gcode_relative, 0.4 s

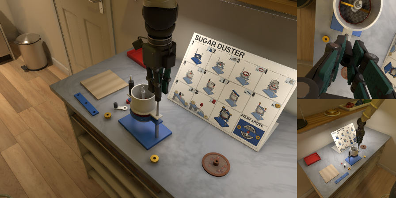R 495 -494 242, 0 -1 -100, 86 -51 0, 15. Base. Camera -46 -654 680, 72 25 -65, 33 -94 0

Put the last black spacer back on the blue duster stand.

G91 G1 X0.1 Y-0.3 Z-41.6 A0.0 B0.0 C0.0 S8.8
